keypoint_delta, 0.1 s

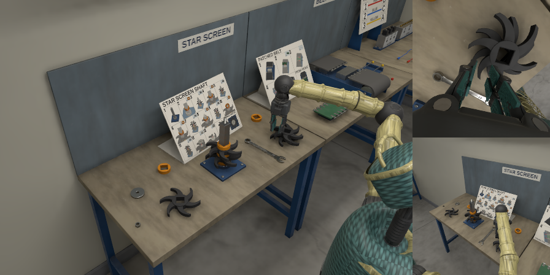R 351 977 1397, 0 100 0, 88 0 -48, 28. Base. Camera 1062, 0 60 80, 100 0 0

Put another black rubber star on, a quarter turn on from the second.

R498498497501500501501500501 B500500500
